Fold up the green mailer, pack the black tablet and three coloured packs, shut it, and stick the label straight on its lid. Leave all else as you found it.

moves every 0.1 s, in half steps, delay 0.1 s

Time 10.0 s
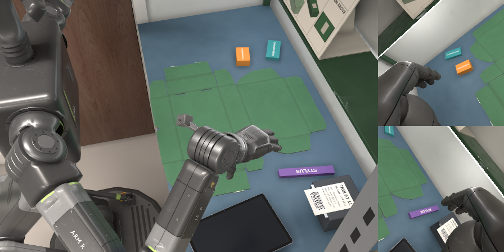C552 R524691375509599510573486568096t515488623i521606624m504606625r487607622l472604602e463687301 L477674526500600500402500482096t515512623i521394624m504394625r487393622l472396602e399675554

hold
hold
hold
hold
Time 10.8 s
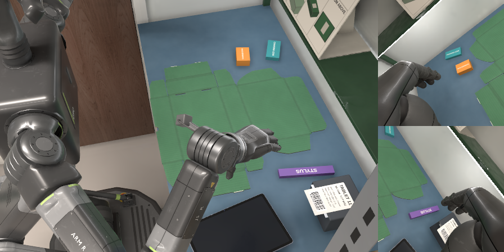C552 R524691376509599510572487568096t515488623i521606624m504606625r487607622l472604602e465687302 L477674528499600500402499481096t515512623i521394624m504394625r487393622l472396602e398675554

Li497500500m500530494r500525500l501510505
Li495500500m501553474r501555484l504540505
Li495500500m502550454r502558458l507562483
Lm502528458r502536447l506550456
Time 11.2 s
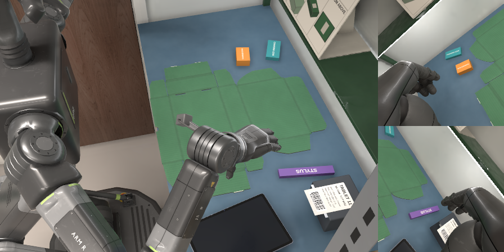C552 R524691376509599510572487568096t515488623i521606624m504606625r487607622l472604602e465687302 L477675528499600500402499481085t515512623i518395624m504428617r488424620l473412609e398675554

Ll503522457
Ll500501478
Lr500499497l501500494
Lm500500499r500500499l501500498
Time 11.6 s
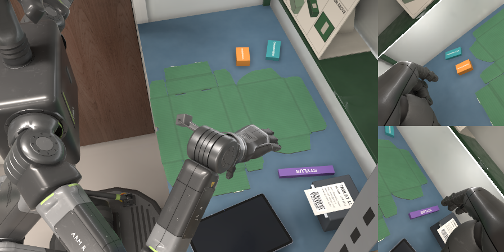C552 R524691376509599510572487568096t515488623i521606624m504606625r487607622l472604602e465687302 L477675528499600500402499481072t515512623i515395624m506456575r490460568l479461564e398675554

Rm500498500
Ri498500500m500481499r500489501l500498501 Ll500500498
Ri496500500m500456485r500458494l502476507 Ll500500498
Ri495500500m502446462r502437467l506446496
Rm502460457r503451448l507440468 Ll500500499
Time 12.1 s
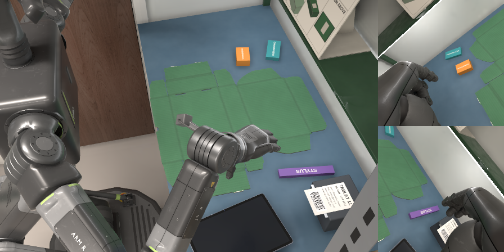C552 R524691376509599510572487568091t515488623i519606624m504582622r487589622l472597606e465687302 L477675528499600500402499481072t515512623i515395624m506456574r490460566l479461561e398675554

Ri498500500m502484470l505463455
Rl501490466
Rm500499494l500500486
Rm500500496r500500495l500501494
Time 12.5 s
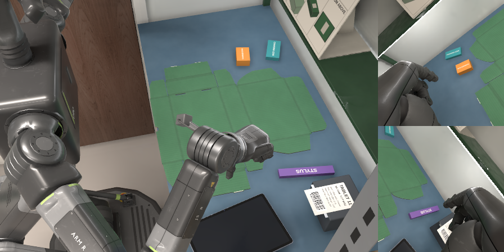C552 R524691376509599510572487568072t515488623i515605624m506544579r490540571l479538566e465687302 L477675528499600500402499481072t515512623i515395624m506456574r490460566l478461560e398675554

Rt500501500i500499500m500500497 Lt500499500i500504501
R491508505500498500500t500506502i500494502 L497510497500504500500t500494502i500512502e474488503
R479520514500496500500t500511501i500489501 L493528491499510498500t500489501i500517497e439462504
R470530519500494500500t500514500i500485498 L491538484499516498500t500486500i500514494e438474502
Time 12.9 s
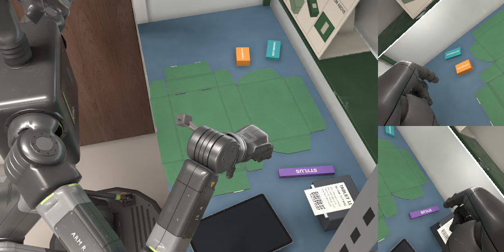C552 R524691377509599510572487568069t515490624i515603624m506544575r490540566l479539560e464687302 L477675528499600500402499482067t515510624i515400625m506456574r490460566l478461560e397674554

R468532519500494500500t500511498i500489496 L491540482499516498500t500489497i500511487e480534495
R465536522500494500500t500509493i500490489 L491548482499518496500t500491493i501511486e506588486
R455554531501492502500t500511486i500488485 L488572480499524496500t500489486i500504492e503624474
R442566539501490502500t501510485i501491487 L485592477499532496500t501490485i501503495
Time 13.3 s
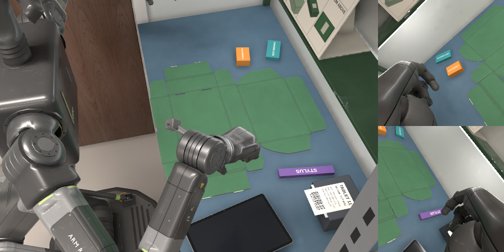C552 R517698381509599510569487571044t515506622i515585620m506544575r490540566l479539560e461690301 L475684524501600499400501494041t515494621i515420612m506456574r490460566l478461560e390679553

R435568543500488500500t500504491i501497493 L485600475499534496500t500492495i500502499r500500499l500499499
R434568545500486500500t500502497i500502500 L482602474499534496500t499503502i500499499
R434568547500486500500t500506498i500496499m500500498r500501498l500500499 L482598472499536496500t499499498i500501499
R436570547498488501500t500503498i500499500m500499500r500501500l501500500 L481598470498536494500t500492496i501508498m500500498r500500499l501500499
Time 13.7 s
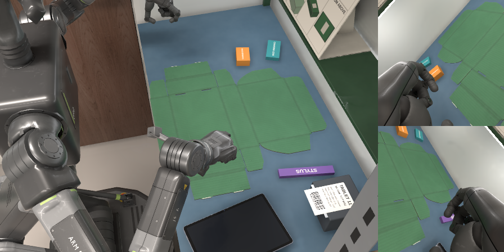C552 R505712389508599510563487576031t516515608i516577608m506544575r490540566l479539560e457695300 L472704519504600498401504516030t516485611i516423608m506456574r490460566l478461559e386703544

R435570543498488501500t500504499i501495498m500500499r500500499l500500499 L481598470498536494500t500501499i500501500m500501500l501500500
R438574540501486502500t500499499i500502500m500500501r500500501l500500501 L484600471501534496500t501500498m500500501r500500501
R447580533501486502500 L489600474501534496500m500500501
R461590525500488500500t500498500 L492604479498536494500
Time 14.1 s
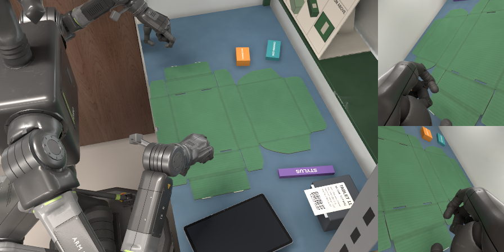C552 R492726398507599510556488582024t516519607i517574607m506544574r490540565l479539559e453704302 L468724514507600496409508540028t516484609i516425608m506457574r490460565l479461559e377716533

R480598516500488500500 L496604487498536494500
R491592507500488500500l500500499 L500592492499532496500
R501556502 L501554498499518498500
R502520499 L502518499
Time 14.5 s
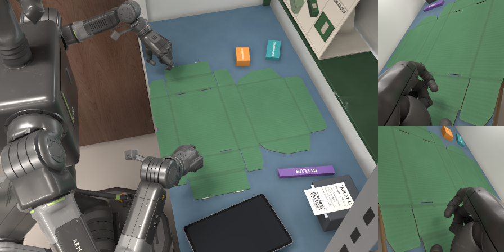C552 R486745402505599511549488586028t516517607i516577607m506544574r490540566l478539560e446710303 L466744510509599493421511561027t516483607i516424608m506456574r490460566l479461559e372721527

R502500499
hold
hold
hold
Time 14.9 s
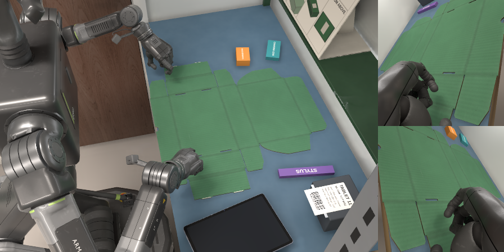C552 R486748402505599511548488587028t516517607i516577607m506544574r490540566l478539559e446711303 L466747510509599492423512563027t516483607i516424608m506456574r490460566l479461559e372721526

hold
R504500501 L504496501
hold
hold
R502498499
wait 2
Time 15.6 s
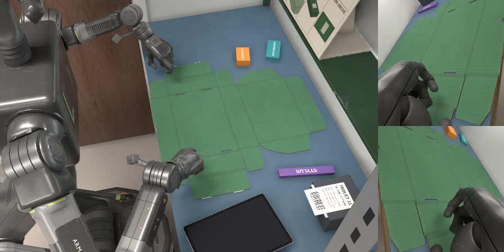C552 R487748402505599511548488587028t516517607i516577607m506544574r490540566l478539559e446711304 L467746511509599492423512563027t516483607i516424608m506456574r490460566l479461559e372721527

R500514494 L499512502
R499534488 L498530507
R499544488 L496540507500502500500
R501538496 L497536505e495512483
